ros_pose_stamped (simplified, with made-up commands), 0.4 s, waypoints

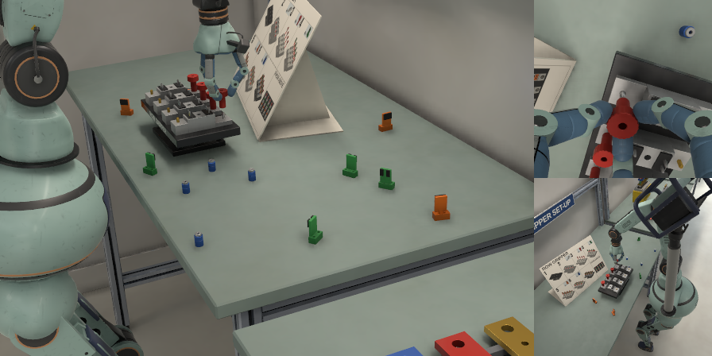R 349 7 132, 1 0 -100, -98 21 -1, 20, tips 0 -18 145, 16 9 145, -15 8 145. Base. Camera -180 -1578 724, 33 84 -43, 92 -39 -6
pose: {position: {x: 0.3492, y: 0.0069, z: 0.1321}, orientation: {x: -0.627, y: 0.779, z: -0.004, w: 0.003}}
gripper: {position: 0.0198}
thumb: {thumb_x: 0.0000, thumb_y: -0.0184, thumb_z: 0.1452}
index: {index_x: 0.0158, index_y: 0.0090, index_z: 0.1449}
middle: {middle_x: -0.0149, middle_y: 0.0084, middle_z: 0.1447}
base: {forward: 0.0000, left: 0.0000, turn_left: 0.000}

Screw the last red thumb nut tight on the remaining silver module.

pose: {position: {x: 0.3499, y: 0.0077, z: 0.1284}, orientation: {x: -0.625, y: 0.780, z: -0.005, w: 0.003}}
gripper: {position: 0.0051}
thumb: {thumb_x: 0.0000, thumb_y: -0.0077, thumb_z: 0.1405}
index: {index_x: 0.0026, index_y: 0.0003, index_z: 0.1379}
middle: {middle_x: -0.0003, middle_y: 0.0006, middle_z: 0.1371}
base: {forward: 0.0000, left: 0.0001, turn_left: 0.000}
